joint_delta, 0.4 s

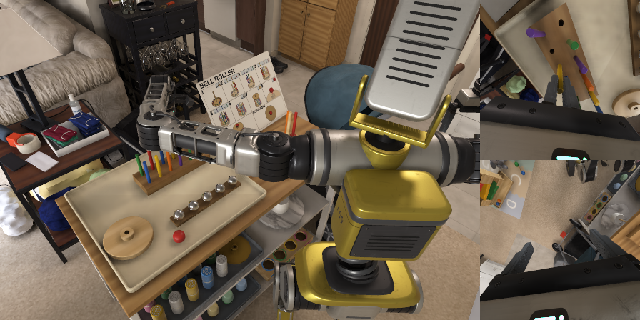R joints 51 84 -24 125 -76 114 -138, 298 -358 294, 0 0 -100, 0 100 0, 110. L joints 89 76 -95 69 -88 83 -93, 423 561 146, 0 0 -100, -100 -7 -1, 11. Torso joints 386. Base. Camera -483 281 858, 74 2 -67, 3 -100 0

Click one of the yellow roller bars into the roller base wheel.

L533491524548487557558489 B500500500
